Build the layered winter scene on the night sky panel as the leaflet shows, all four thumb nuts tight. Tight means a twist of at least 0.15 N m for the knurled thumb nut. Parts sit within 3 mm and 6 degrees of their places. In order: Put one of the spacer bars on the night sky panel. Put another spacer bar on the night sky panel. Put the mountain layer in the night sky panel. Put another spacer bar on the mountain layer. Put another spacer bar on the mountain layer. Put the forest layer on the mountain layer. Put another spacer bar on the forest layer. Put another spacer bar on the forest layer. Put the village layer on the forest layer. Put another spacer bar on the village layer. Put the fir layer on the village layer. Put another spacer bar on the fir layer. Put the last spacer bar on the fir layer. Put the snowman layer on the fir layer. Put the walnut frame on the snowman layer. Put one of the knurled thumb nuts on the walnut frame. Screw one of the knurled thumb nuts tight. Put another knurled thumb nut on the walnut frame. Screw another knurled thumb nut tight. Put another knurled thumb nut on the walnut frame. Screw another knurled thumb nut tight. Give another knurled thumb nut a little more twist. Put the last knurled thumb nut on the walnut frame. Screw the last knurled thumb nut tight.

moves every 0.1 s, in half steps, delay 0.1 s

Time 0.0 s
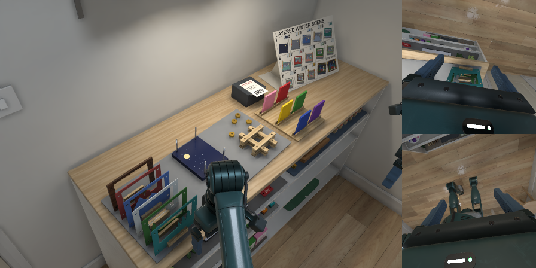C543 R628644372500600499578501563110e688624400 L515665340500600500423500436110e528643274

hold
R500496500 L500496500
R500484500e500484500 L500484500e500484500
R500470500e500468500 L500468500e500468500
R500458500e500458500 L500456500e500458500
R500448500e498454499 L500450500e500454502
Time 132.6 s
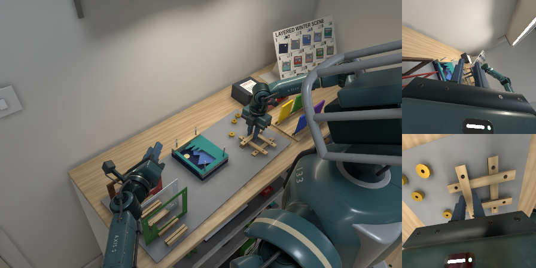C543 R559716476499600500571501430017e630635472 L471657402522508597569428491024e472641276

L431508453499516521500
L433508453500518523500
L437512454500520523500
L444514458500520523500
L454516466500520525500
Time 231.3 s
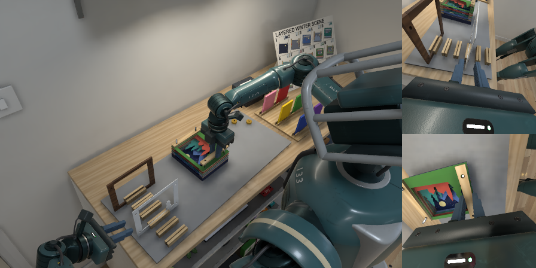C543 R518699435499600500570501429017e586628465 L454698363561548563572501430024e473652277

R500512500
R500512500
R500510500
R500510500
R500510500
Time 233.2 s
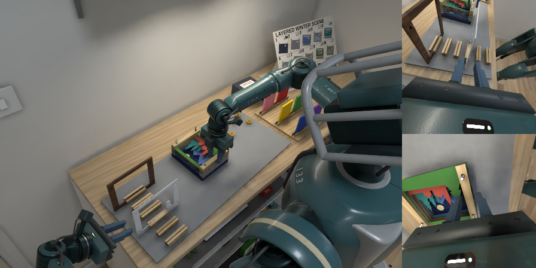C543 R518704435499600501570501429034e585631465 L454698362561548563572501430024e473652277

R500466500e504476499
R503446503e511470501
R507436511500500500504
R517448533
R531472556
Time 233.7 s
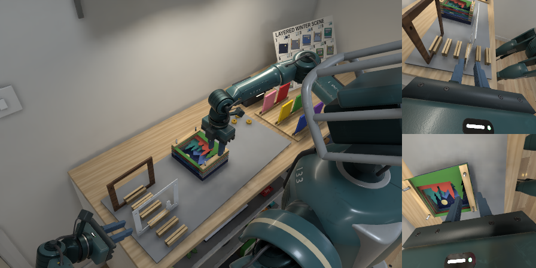C543 R519693436499600501570501429037e587625465 L454698362561548563572501430024e473652278

R538488569
R539494573
R539496573
R539496573500500500500
R539496573
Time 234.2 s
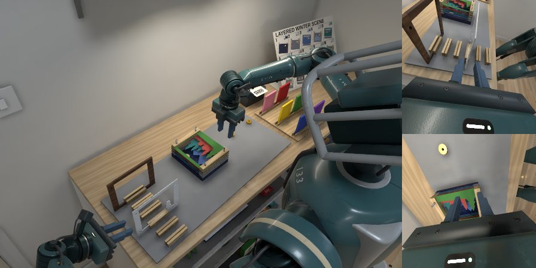C543 R529689454499600501570501429038e602625470 L454698362561548563572501430024e473652278

R539496573500500500505
R538496571e542498504
R534496564
R527496551500500500497
R519500536
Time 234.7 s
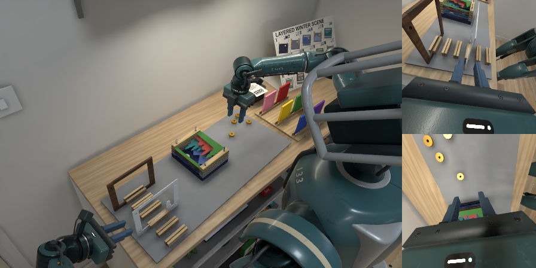C543 R539687473498600500571501429043e614625472 L454698363561548563572501430024e473652278

R511500520
hold
hold
hold
hold
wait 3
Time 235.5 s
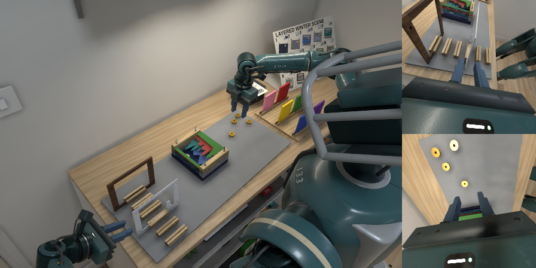C543 R542687478499600500571501429040e617626472 L454698362561548563572501430024e473652278

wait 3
L503502503
L508506508
L514512515
L517516518
L519516518
L519514518
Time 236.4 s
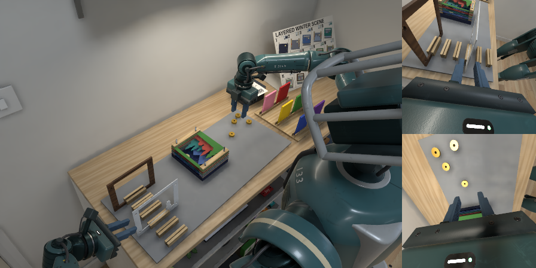C543 R542687478499600500571501429040e617626472 L456700365561548563572501430024e473653278

L514510515
L511508510
L505504505
hold
hold
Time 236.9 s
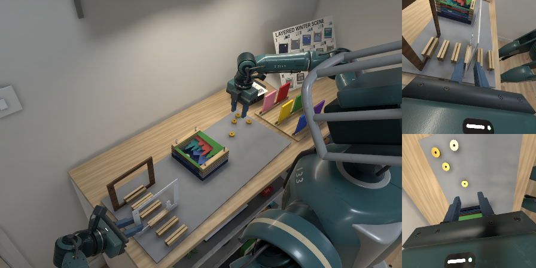C543 R542687478499600500571501429040e617626472 L460703369561548563572500430024e473654279

L500500500500500498476
hold
hold
hold
hold
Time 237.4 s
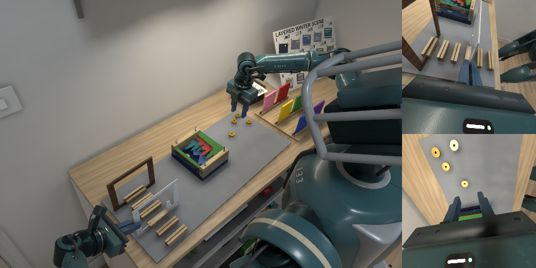C543 R542687478499600500571501429040e617626472 L460703369561548563572500430002e473654279

hold
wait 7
L498486500
L498472500
L500456500
L500442500
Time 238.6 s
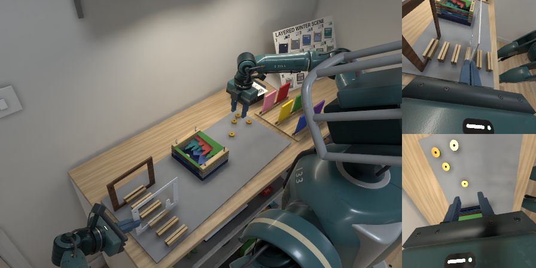C543 R542687478499600500571501429040e617626472 L460700369561548563572500430001e473653279

L500428500
L500418500
L500412500
L502414501
L506414507500500498500
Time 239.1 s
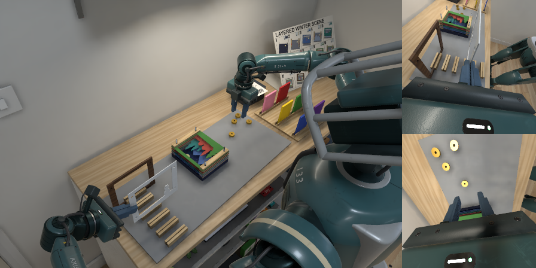C543 R542687478499600500571501429040e617626472 L460680369561548563572500430001e473647276

L511418512500498494500
L525438525500492484500
L536458538498488476500
L540470546498486474500e497494505
L540472546497484472500
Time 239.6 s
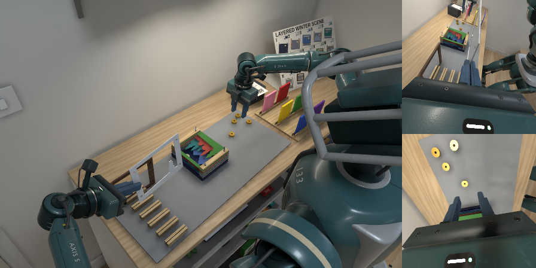C543 R542687478499600500571501429040e617626472 L465661374563542566575491434001e472645276

L542474543499484471500
L542474543499486473500
L540474544498486474500
L540476544497484472500
L537482540499484473500
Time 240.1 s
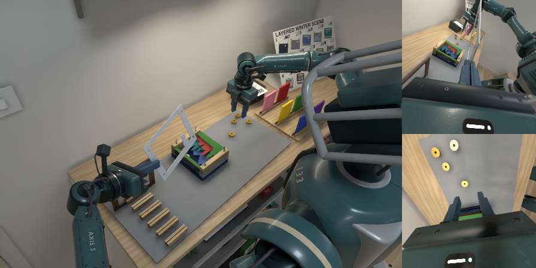C543 R542687478499600500571501429040e617626472 L476653387562527574578469446001e472644277

L536484538499484473500
L534486539499484473500
L534490537499484473500
L533492535498482474500
L531494533498482476500
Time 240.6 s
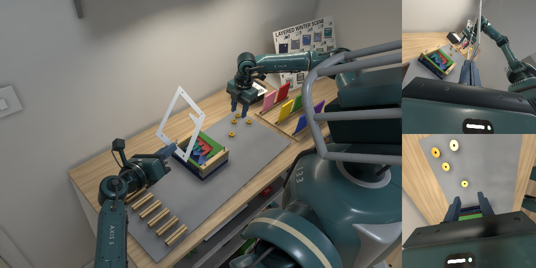C543 R542687478499600500571501429040e617626472 L486649398555513583575449458001e471647279

L529500532500482475500
L526504531499482473500
L524508531500482475500
L524510529500480475500
L523512527500480475500
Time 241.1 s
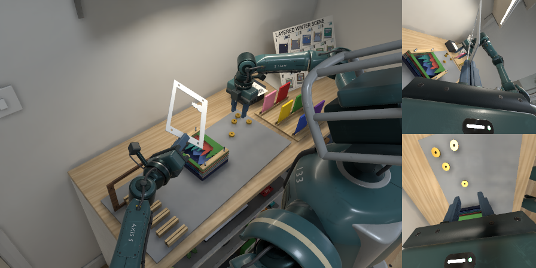C543 R542687478499600500571501429040e617626472 L494649407541502591566431471001e471650282

L521512526499480478500
L521514528499480478500
L521516528500480475500
L521516526500480475500
L521516526499482478500
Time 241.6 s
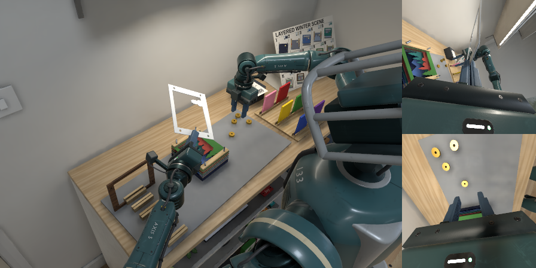C543 R542687478499600500571501429040e617626472 L501653415523495597553417484001e470658288

L523514525499482478500e508554541
L523516525500480475500e515562544
L521518526500480475500e520560547
L520516524500480477500
L517516520499482480500
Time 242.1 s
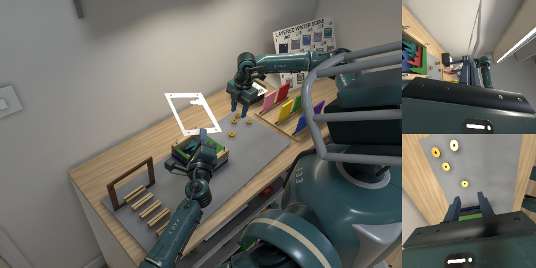C543 R542687478499600500571501429040e617626472 L507658422503493600534406492001e473673300

L515514519500486482500
L512512514499490486500
L508508508500492492500
L505504505501496496500
hold
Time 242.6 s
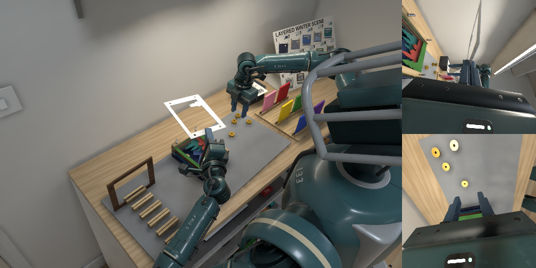C543 R542687478499600500571501429040e617626472 L510661426489494599520402496001e479684309

hold
hold
L505504503499496496500
L508508508498494492500
L514514515499490488500
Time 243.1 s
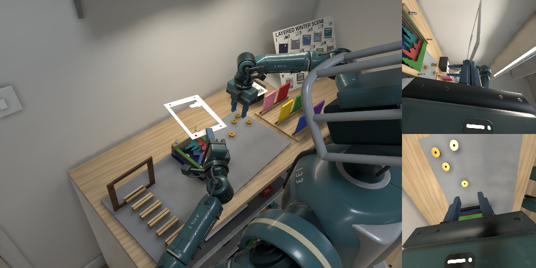C543 R542687478499600500571501429040e617626472 L511662427487494599518402497001e480685311

L517524518500486484500
L522540521500486482500
L524552523498486482500
L522564521497490486500
L517570516498494492500
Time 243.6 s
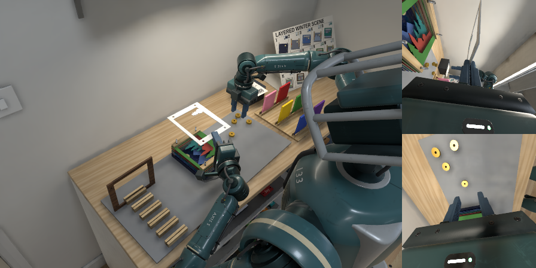C543 R542687478499600500571501429040e617626472 L517672433474499597502400499001e492696319

L509574512e532524488
L506572507
L503566503
L500554502
L498538500
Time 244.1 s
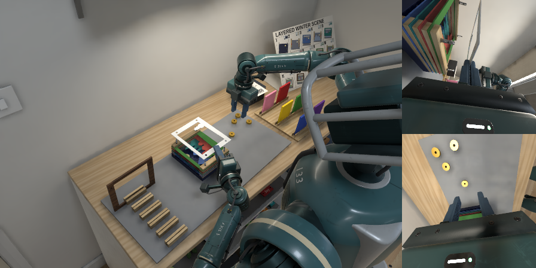C543 R542687478499600500571501429040e617626472 L519691435472500596500400500001e501703316

L500524500498500499500
L500514500
L500510500500500500500
hold
hold
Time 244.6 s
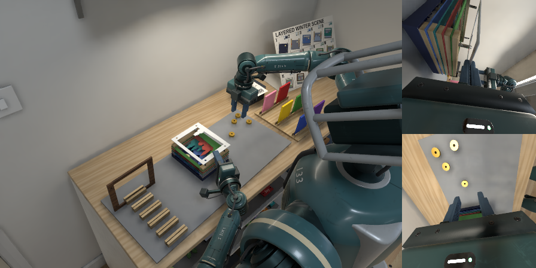C543 R542687478499600500571501429040e617626472 L519697435473500596500400500001e504705314

hold
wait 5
R487500491
R472500480
R459500469
R449500459
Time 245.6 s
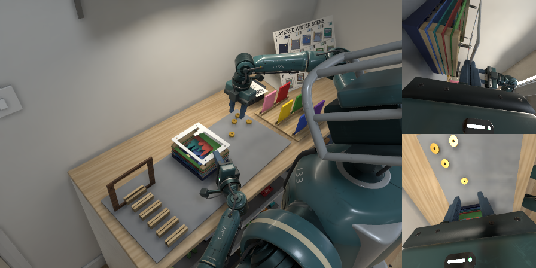C543 R539687476499600500571501429040e614626472 L519696435472500596500400500001e504705314

R441500453
R436500452
R434500451e434492484
R436500450
R436500452
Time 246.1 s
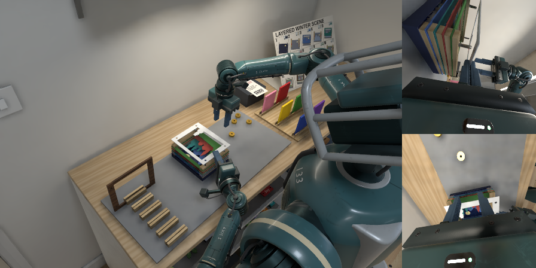C543 R523687464499600500571501429040e598625469 L519696435472500596500400500001e504705314

R437502454
R439502455
R444500456
R456500466
R469500477
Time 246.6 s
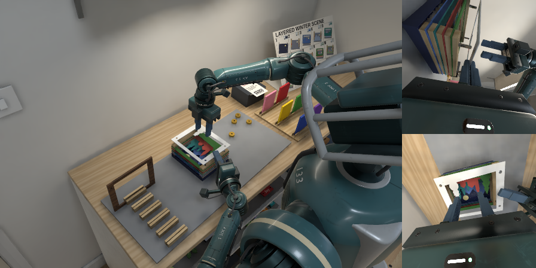C543 R506687451499600500571501429040e580625461 L519697435472500596500400500001e504705314

R485500489
hold
R500500500
hold
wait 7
L499500502502498500500
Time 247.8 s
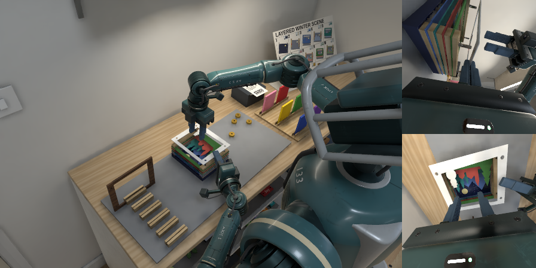C543 R502687447499600500571501429040e576626459 L519697435472500596500400500001e504705314

hold
hold
L500504500
L500508500
L500508500
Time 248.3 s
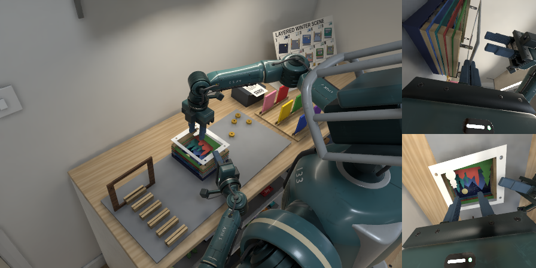C543 R502687447499600500571501429040e576626459 L518697436472500596499400500001e505705314

L500506500
L500508500
L500508500
hold
hold
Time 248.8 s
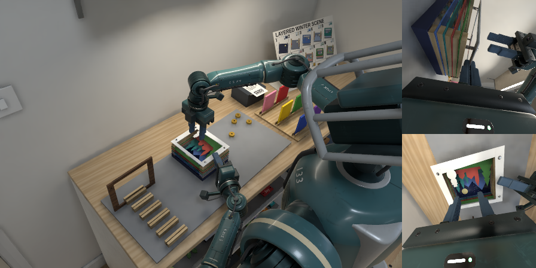C543 R502687447499600500571501429040e576626459 L518699436472500596500400500001e506706314

hold
hold
hold
hold
hold
L500500500500500500514
L500500500500500500507
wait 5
L501500498
L505500495
